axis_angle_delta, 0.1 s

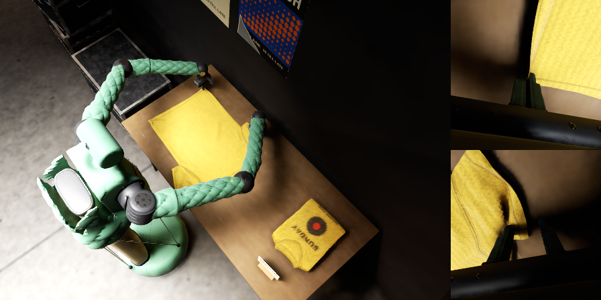R 943 -77 16, -1 0 -100, 94 -33 -1, 43. L 894 432 31, 0 0 -100, -100 -4 0, 3. Base. Camera 95 -910 2184, 26 36 -90, 78 -62 -3

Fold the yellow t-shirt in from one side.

right position: -0.1 0.0 -0.4; rotation: -0.12 -0.99 0.00 0.4; gripper: 4.0
left position: 0.0 0.0 0.0; gripper: 0.2
base: 0.0 0.0 0.0
